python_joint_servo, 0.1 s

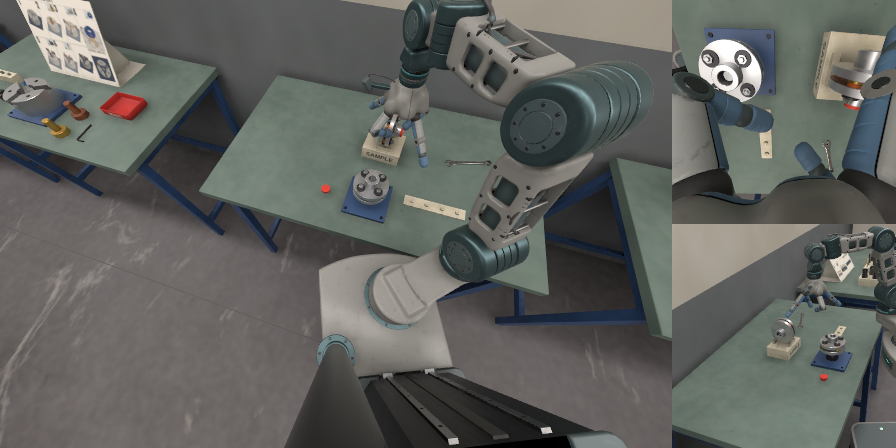R joints 68 -85 10 92 2 78 81, 476 -52 211, 0 -1 -100, 40 -92 1, 38, tips 0 -27 127, 124 0 139, 0 30 129, -124 0 139. Torso joints 585. Base. Camera 1 158 684, 42 -4 -91, -9 -100 0
arm.servo_j([1.188, -1.483, 0.175, 1.609, 0.037, 1.360, 1.418])
arm.gripper.move(0.038)
arm.move_thumb(0.000, -0.027, 0.127)
arm.move_index(0.124, 0.000, 0.139)
arm.move_middle(0.000, 0.030, 0.129)
arm.move_ring(-0.124, 0.000, 0.139)
torso.move(0.585)
base.move(0.000, 0.000, 0.000)

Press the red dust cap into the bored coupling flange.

arm.servo_j([1.106, -1.534, 0.166, 1.609, -0.006, 1.367, 1.627])
arm.gripper.move(0.029)
arm.move_thumb(0.000, -0.026, 0.127)
arm.move_index(0.123, 0.000, 0.139)
arm.move_middle(0.000, 0.024, 0.125)
arm.move_ring(-0.123, 0.000, 0.139)
